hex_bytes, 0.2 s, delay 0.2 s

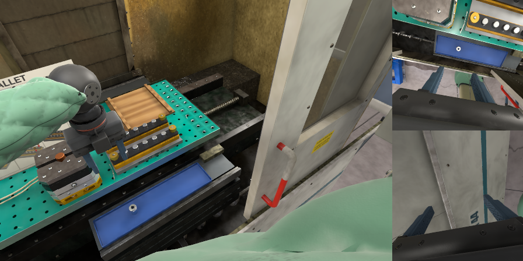R 512 843 405, -47 58 67, 36 81 -45, 110. L -228 435 351, 0 100 0, 83 0 56, 60. Base. Camera 1568, -3 70 72, 100 4 0

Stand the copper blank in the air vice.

done
